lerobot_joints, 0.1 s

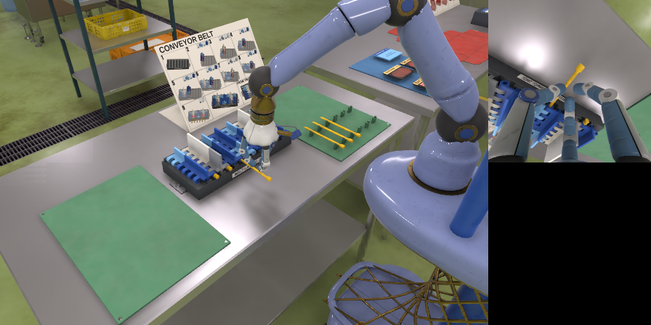R joints -34 32 12 98 -12 50 -42, 425 320 75, 6 -2 -100, -7 100 -2, 15, tips 0 -15 146, 13 7 146, -14 8 146. Torso joints 530. Base. Camera -133 914 725, 56 -54 -62, -69 -72 0
{"j1.pos": -33.6, "j2.pos": 31.6, "j3.pos": 12.3, "j4.pos": 98.3, "j5.pos": -12.4, "j6.pos": 49.7, "j7.pos": -42.2, "grip.pos": 10, "thumb_x.pos": 0.0, "thumb_y.pos": -15.2, "thumb_z.pos": 146.2, "index_x.pos": 13.2, "index_y.pos": 7.5, "index_z.pos": 146.1, "middle_x.pos": -13.7, "middle_y.pos": 7.8, "middle_z.pos": 146.0, "t1.pos": 529.8, "forward.pos": 0.0, "left.pos": 0.0, "turn_left.pos": 0.0}

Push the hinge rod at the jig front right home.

{"j1.pos": -37.6, "j2.pos": 27.6, "j3.pos": 11.2, "j4.pos": 105.4, "j5.pos": -18.1, "j6.pos": 44.5, "j7.pos": -40.1, "grip.pos": 0, "thumb_x.pos": 0.0, "thumb_y.pos": -9.3, "thumb_z.pos": 144.6, "index_x.pos": 6.1, "index_y.pos": 3.4, "index_z.pos": 143.5, "middle_x.pos": -6.6, "middle_y.pos": 3.8, "middle_z.pos": 143.4, "t1.pos": 529.8, "forward.pos": 0.0, "left.pos": -0.2, "turn_left.pos": 0.0}
